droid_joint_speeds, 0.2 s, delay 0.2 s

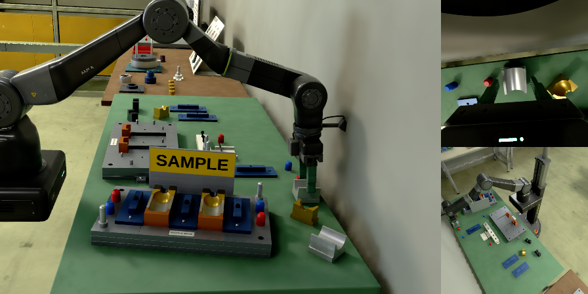R joints 4 68 37 0 68 -2, 797 -116 908, 12 -1 -99, -4 -100 0, 68. Torso joints 487. Base. Camera 423 -1146 1412, 13 92 -37, 99 -12 6

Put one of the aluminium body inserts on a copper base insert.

[0.00, 0.01, 0.00, 0.00, -0.01, 0.01, 0.38, 0.000, 0.000, 0.000, 0.00]
